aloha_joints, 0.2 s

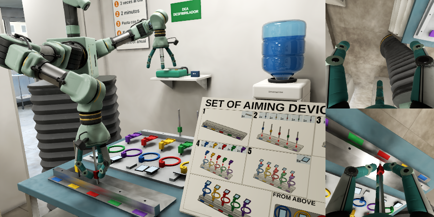R joints 67 107 -94 90 -105 76 0, 202 -689 64, 0 -1 -100, -76 64 0, 19, tips 0 -16 145, 15 9 146, -16 9 146. L joints 110 23 -89 101 -109 116 -49, 448 63 307, 0 0 -100, 0 -100 0, 142, tips 0 82 147, 71 -41 147, -71 -41 147. Torso joints 426. Base. Camera 366 -1468 407, 5 98 -21, 100 -6 -6
[1.926, 0.402, -1.558, 1.771, -1.897, 2.029, -0.862, 1.00, 0.000, 0.082, 0.147, 0.071, -0.041, 0.147, -0.071, -0.041, 0.147, 1.171, 1.860, -1.633, 1.567, -1.829, 1.326, 0.007, 0.13, 0.000, -0.016, 0.145, 0.015, 0.009, 0.146, -0.016, 0.009, 0.146, 0.426, 0.000, 0.000, 0.000]

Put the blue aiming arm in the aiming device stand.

[1.926, 0.403, -1.557, 1.772, -1.897, 2.029, -0.861, 1.00, 0.000, 0.082, 0.147, 0.071, -0.041, 0.147, -0.071, -0.041, 0.147, 1.171, 1.861, -1.632, 1.568, -1.829, 1.326, 0.008, 0.20, 0.000, -0.022, 0.146, 0.020, 0.011, 0.146, -0.019, 0.011, 0.146, 0.426, 0.000, 0.000, 0.000]
